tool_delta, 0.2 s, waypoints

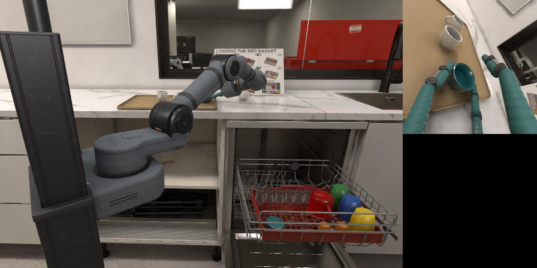R 12 206 1225, -75 29 59, -23 -96 17, 81. Base. Camera 958, 0 33 94, 100 0 0

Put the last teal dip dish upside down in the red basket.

R501504499500500500461 B500500500
